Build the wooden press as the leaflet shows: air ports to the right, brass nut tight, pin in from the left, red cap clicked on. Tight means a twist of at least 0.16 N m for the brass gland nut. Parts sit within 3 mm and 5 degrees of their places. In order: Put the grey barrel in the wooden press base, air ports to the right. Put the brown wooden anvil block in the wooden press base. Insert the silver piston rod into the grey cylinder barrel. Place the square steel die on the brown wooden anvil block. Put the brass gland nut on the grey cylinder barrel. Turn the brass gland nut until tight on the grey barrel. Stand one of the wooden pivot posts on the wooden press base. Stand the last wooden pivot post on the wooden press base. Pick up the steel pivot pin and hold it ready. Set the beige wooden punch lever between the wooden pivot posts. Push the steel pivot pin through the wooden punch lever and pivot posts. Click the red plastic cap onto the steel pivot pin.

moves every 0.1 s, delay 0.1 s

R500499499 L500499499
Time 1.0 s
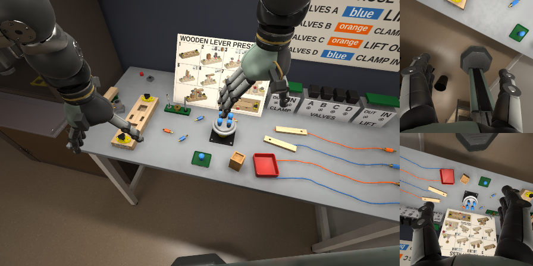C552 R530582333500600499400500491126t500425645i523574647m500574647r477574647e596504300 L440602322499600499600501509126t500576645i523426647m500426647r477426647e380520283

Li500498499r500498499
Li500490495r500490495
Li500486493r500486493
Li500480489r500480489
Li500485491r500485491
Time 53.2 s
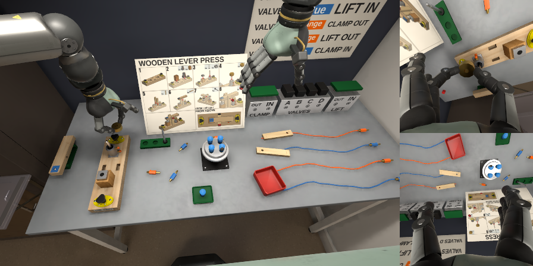C552 R546582354500600499400500491126t500425645i523574647m500574647r477574647e592496295 L425625352499600506474506404024t500522643i523418644m500480645r477421645e383530290

L478505490502462499500e487508490
L482507491502468499500e489509492
L489512495501480500500
L496518497500492500500
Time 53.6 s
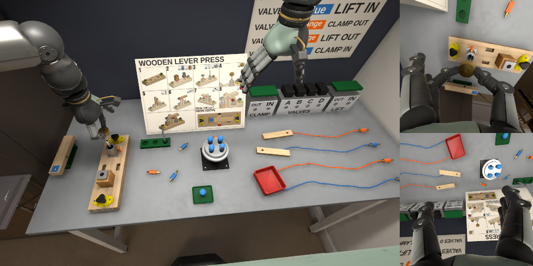C552 R546581354500600499400500491126t500425645i523574647m500574647r477574647e592496295 L417627349497600508522509403024t500522643i523418644m500480645r477421645e378532286

L500514499
hold
hold
hold
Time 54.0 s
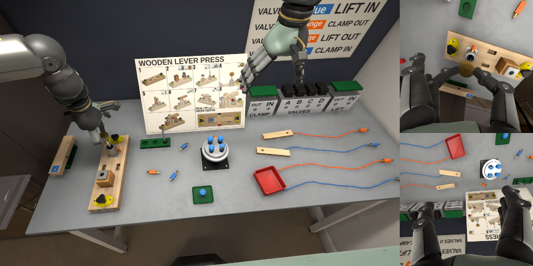C552 R546582354500600499400500491126t500425645i523574647m500574647r477574647e592496295 L416633348496600508529509405024t500522643i523418644m500480645r477421645e377535287

hold
L501499499
L501499499
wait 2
L502500497
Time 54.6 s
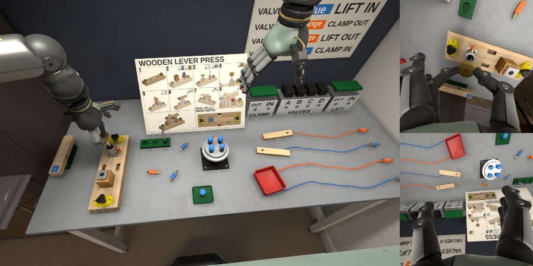C552 R546582354500600499400500491126t500425645i523574647m500574647r477574647e592496295 L416633348496600508529509405024t500522643i523418644m500480645r477421645e377535287

L504502496
L503503497
L501502498
L501502499
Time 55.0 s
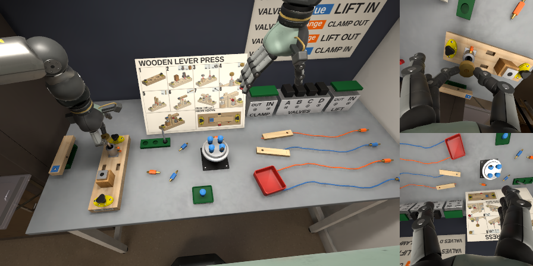C552 R546581354500600499400500491126t500425645i523574647m500574647r477574647e592496295 L417634347496600508529509405024t500522643i523418644m500480645r477421645e377535287

L501502499
L501503499
L500504499
hold
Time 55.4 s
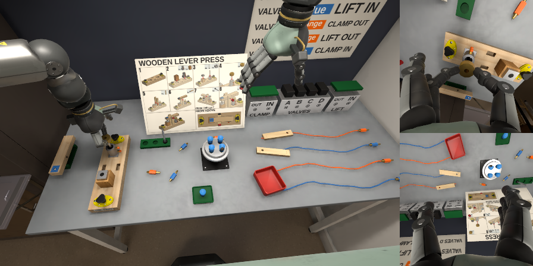C552 R546581354500600499400500491126t500425645i523574647m500574647r477574647e592496295 L417635347496600508529509405024t500522643i523418644m500480645r477421645e377536288

hold
hold
L501506498
L500513498
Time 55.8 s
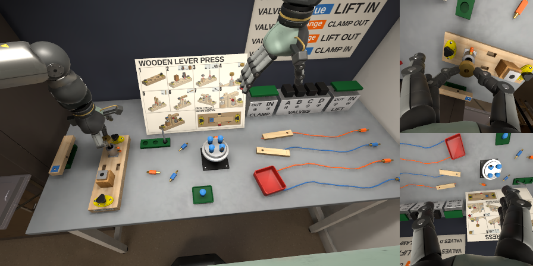C552 R546581354500600499400500491126t500425645i523574647m500574647r477574647e592496295 L417636347496600508529509405024t500522643i523418644m500480645r477421645e377537287

L500515498
L500512499
L500508499
L500505499
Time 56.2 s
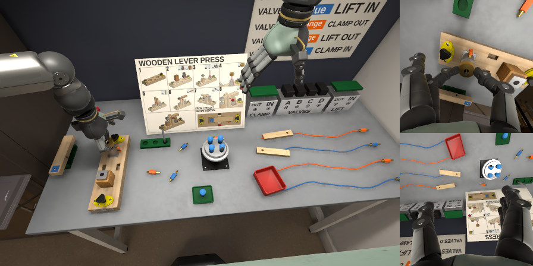C552 R546582354500600499400500491126t500425645i523574647m500574647r477574647e592496295 L417642347496600508529509405024t500522643i523418644m500480645r477421645e378540288

hold
hold
hold
L501499499500514500500e502495501
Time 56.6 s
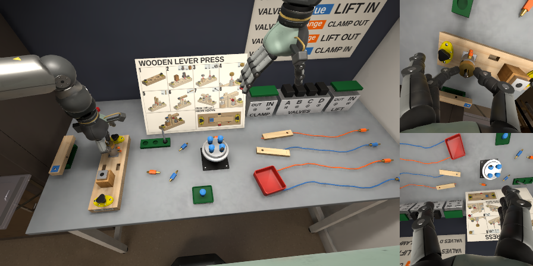C552 R546581354500600499400500491126t500425645i523574647m500574647r477574647e592496295 L416644347496600508529509405024t500522643i523418644m500480645r477421645e378541289

L500499499500529500500
L500499499500542500500
L500499500501551500500e500495499
L501499500501555500500
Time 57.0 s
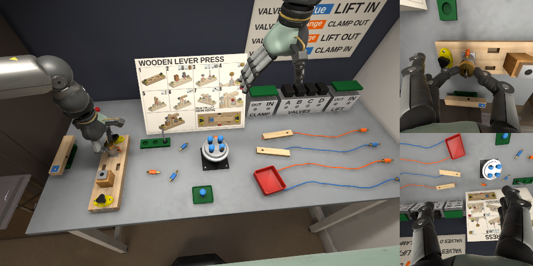C552 R546581354500600499400500491126t500425645i523574647m500574647r477574647e592496295 L416644347500600508481508402024t500522643i523418644m500480645r477421645e377538287

L501499500500556501500e505491503
L501499500500556501500e505497504
L501499500500557500500e503504504
L501499499500556500500e503507505
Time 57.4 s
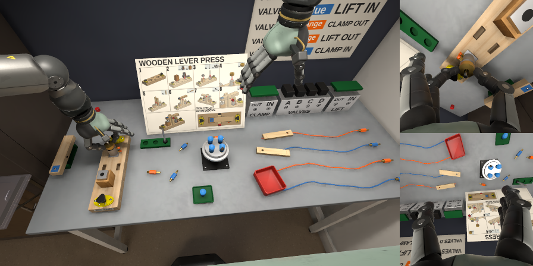C552 R546581354500600499400500491126t500425645i523574647m500574647r477574647e592496295 L416644347506600504414507449024t500522643i523418644m500480645r477421645e378536288

L501499499500556500500e505507507
L502499499500555500500
L502499499500556500500e511502511
L502499499500557500500
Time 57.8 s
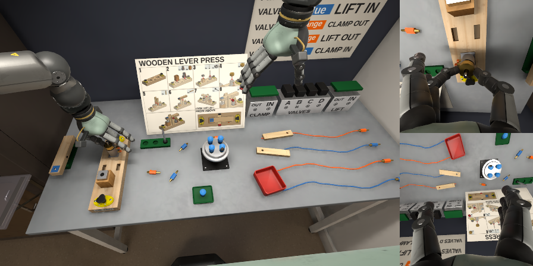C552 R546582354500600499400500491126t500425645i523574647m500574647r477574647e593496295 L417644347507600498402507520024t500522643i523418644m500480645r477421645e380538290

L502500499500557500500e512501511
L502500499500556500500
L502499499500556500500e513497510
L501499498500556501500e511500509
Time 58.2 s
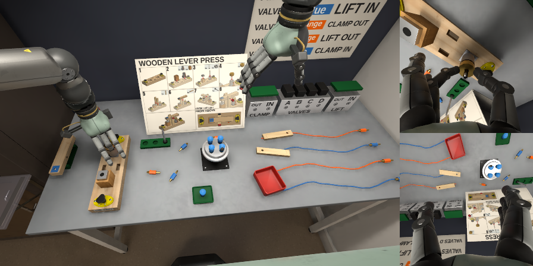C552 R546582354500600499400500491126t500425645i523574647m500574647r477574647e592496295 L417644347503600493451508587024t500522643i523418644m500480645r477421645e384537294

L501500498500556501500
L501500498500556500500e508499506
L501500498500556500500
L501500498500556500500e504499503
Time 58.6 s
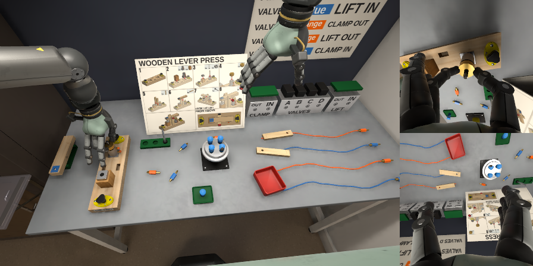C552 R546582354500600499400500491126t500425645i523574647m500574647r477574647e592496295 L417644347496600492533509594024t500522643i523418644m500480645r477421645e387536296

L501500498500556500500
L500500498500556500500e500500500
L500500499500556501500e497502498
L500500499500556500500e496501497
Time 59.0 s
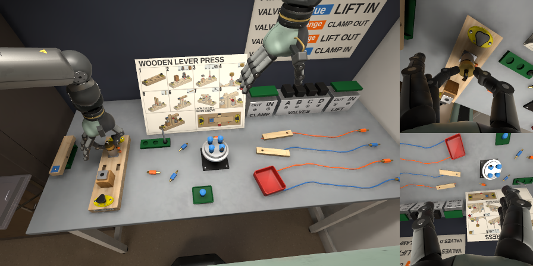C552 R546582354500600499400500491126t500425645i523574647m500574647r477574647e592496295 L417644347491600497595510529024t500522643i523418644m500480645r477421645e387535296

L501499499500555500500e493502495
L500500499501546500500
L500500499500535500500
L501499499500520500500
